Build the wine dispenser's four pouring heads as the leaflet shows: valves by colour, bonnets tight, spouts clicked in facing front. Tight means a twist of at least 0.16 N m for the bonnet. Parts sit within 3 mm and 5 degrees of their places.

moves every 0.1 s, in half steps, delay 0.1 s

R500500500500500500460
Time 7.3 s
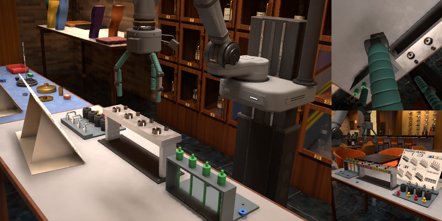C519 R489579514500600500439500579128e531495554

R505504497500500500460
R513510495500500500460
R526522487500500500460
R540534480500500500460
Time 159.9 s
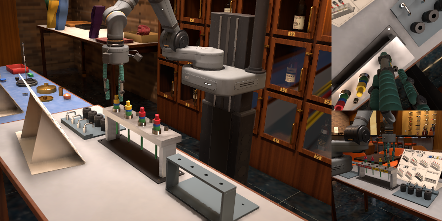C519 R458605596500600500439500579052e491496631

R496462507
R495458512500496500500
R490474519500484500500
R486494526502474500500
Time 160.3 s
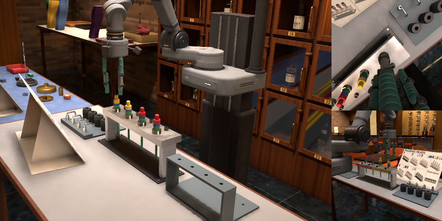C519 R457597597500600499438500578052e493494634

R484502533502468500500
R483504537500468500500
R481506540500468500500
R481506540500466500500
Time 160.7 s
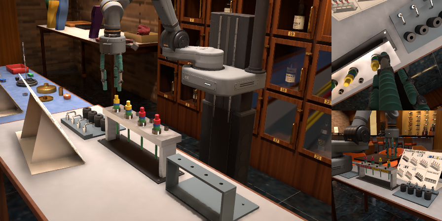C519 R454597605500600500420500560052e492494639

R479506538500466500500
R479504538500466500500
R479504538500466500500
R481504540500468500500
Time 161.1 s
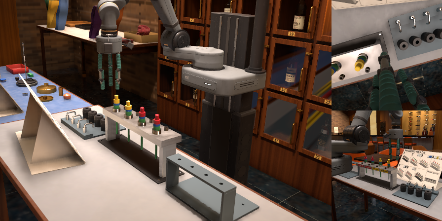C519 R449598613500600499407500537052e490494643

R481504540500466502500
R481504538502466501500
R484508535502466500500
R485510531500466500500
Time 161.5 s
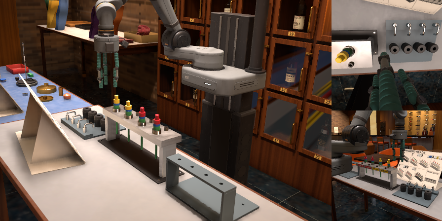C519 R445599622500600500401500512052e488495647

R486514528500466500500
R488520526500468500500
R487532524500468500500
R487544522500466502500
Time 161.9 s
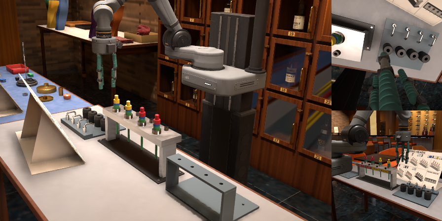C519 R442603628500600500401500486052e485497650

R489556515500466502500
R495564505500468500500
R500566500500468500500
R502568500500466502500
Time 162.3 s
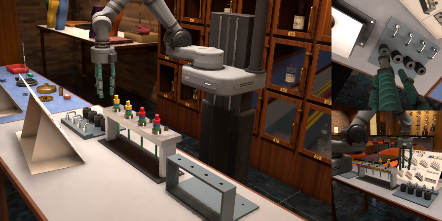C519 R440614631500600500407500464052e480501649

R502566500500468502500e477538491
R500560500500472500500
R498550500498480500500
R498544500498490500500
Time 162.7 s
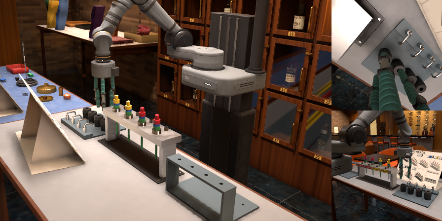C519 R440630631501600500419501441052e472511646

R500544502
R500546502
R500548500
R500546500
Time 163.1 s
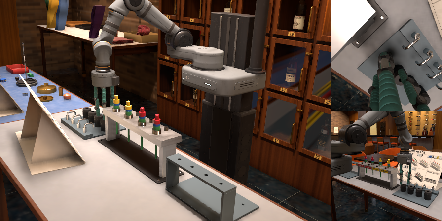C519 R440639631501600500421501439052e469516645

R498536500
R498524500
R500512500
hold
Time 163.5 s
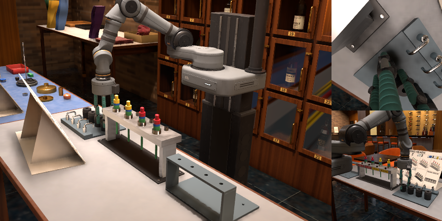C519 R440648631501600500421500439052e465522643

hold
R502500501
R504500501500500500484
hold
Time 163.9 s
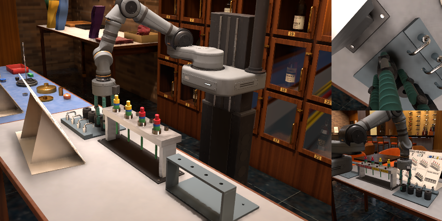C519 R441648631500600500421500439052e465522643

hold
hold
hold
hold
